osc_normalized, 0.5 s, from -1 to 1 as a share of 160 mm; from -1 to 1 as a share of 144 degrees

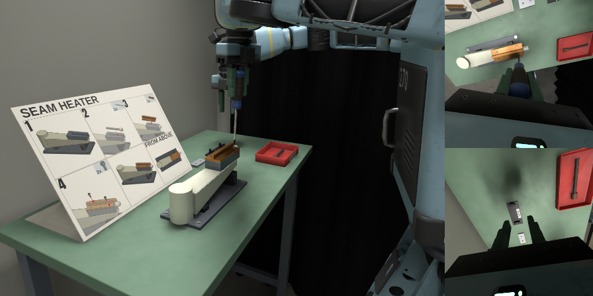R 578 -338 1009, 0 0 -100, -99 12 0, 36. L 459 -85 1117, 2 0 -100, -54 -84 -1, 29. Base. Camera 206 681 1239, 34 -88 -33, -93 -36 1

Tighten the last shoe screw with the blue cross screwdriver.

[0.000, 0.000, 0.000, 0.000, 0.000, 0.000, 0.35, 0.009, -0.024, -0.003, -0.005, 0.004, 0.419, 1.00, 0.000, 0.000, 0.000]
